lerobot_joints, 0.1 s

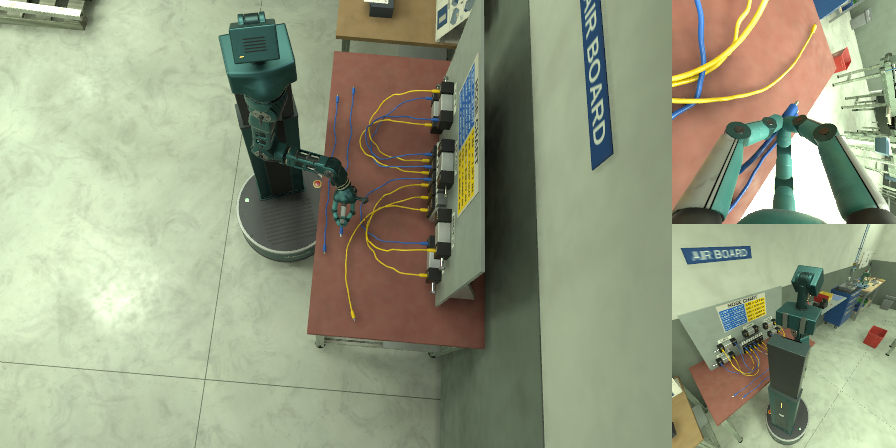R joints -58 -13 106 -20 -53 129, 365 190 92, 73 -26 -63, 0 -92 38, 0, tips 0 -9 153, 5 3 152, -9 5 154. Torso joints 814. Base. Camera 973 -48 2122, -29 10 -95, 25 97 3
{"j1.pos": -58.0, "j2.pos": -13.2, "j3.pos": 105.8, "j4.pos": -19.5, "j5.pos": -53.4, "j6.pos": 128.6, "grip.pos": 0, "thumb_x.pos": 0.0, "thumb_y.pos": -9.4, "thumb_z.pos": 153.4, "index_x.pos": 4.9, "index_y.pos": 2.8, "index_z.pos": 152.1, "middle_x.pos": -8.8, "middle_y.pos": 5.1, "middle_z.pos": 153.6, "t1.pos": 814.0, "forward.pos": 0.0, "left.pos": 0.0, "turn_left.pos": 0.0}

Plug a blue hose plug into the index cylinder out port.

{"j1.pos": -58.0, "j2.pos": -13.0, "j3.pos": 103.7, "j4.pos": -20.0, "j5.pos": -51.7, "j6.pos": 129.4, "grip.pos": 0, "thumb_x.pos": 0.0, "thumb_y.pos": -1.2, "thumb_z.pos": 149.6, "index_x.pos": -1.9, "index_y.pos": -1.5, "index_z.pos": 147.8, "middle_x.pos": 0.7, "middle_y.pos": -0.6, "middle_z.pos": 148.2, "t1.pos": 838.9, "forward.pos": 0.0, "left.pos": 0.0, "turn_left.pos": 0.0}
